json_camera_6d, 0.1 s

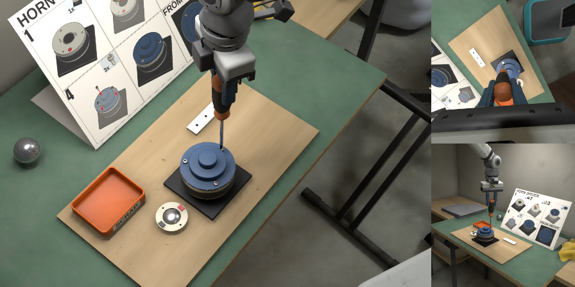R 12 -87 955, -1 54 84, 41 77 -49, 29. Camera 1014, 1 -54 -84
{"arm": {"position": [0.012, -0.087, 0.955], "rotation": [0.910, -0.345, 0.229, 0.414, 0.768, -0.488], "gripper": 0.029}}

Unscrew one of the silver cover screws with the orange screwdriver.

{"arm": {"position": [0.013, -0.087, 0.954], "rotation": [0.992, 0.106, -0.062, -0.123, 0.837, -0.533], "gripper": 0.000}}
